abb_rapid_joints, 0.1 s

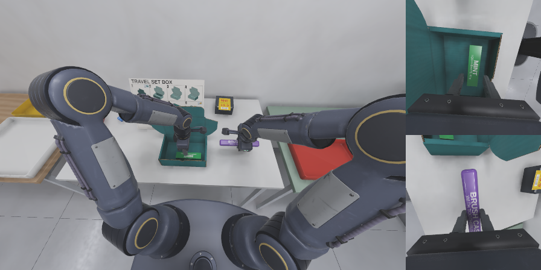R joints -37 23 -23 121 -32 26 128, 437 -129 138, 34 2 -94, 94 6 34, 29. L joints -16 31 -1 114 -28 44 -50, 403 127 98, 0 0 -100, -100 -6 0, 45. Torso joints 505. Base. Camera 46 7 710, 59 6 -80, 10 -99 0
T_ROB_R: MoveAbsJ [-37.2,23.5,-23.1,121.0,-32.5,26.4,128.0], vmax, fine, tool0;
T_ROB_R: g_MoveTo 29.0;
T_ROB_L: MoveAbsJ [-15.6,30.6,-0.7,114.0,-27.7,44.0,-50.3], vmax, fine, tool0;
T_ROB_L: g_MoveTo 44.6;
Set_torso [504.9];
Set_base [0.0,0.0,0.0];

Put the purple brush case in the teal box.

T_ROB_R: MoveAbsJ [-37.3,23.4,-23.2,121.1,-32.5,26.4,128.0], vmax, fine, tool0;
T_ROB_R: g_MoveTo 18.6;
T_ROB_L: MoveAbsJ [-15.1,28.7,-1.6,115.2,-27.2,44.1,-48.7], vmax, fine, tool0;
T_ROB_L: g_MoveTo 49.6;
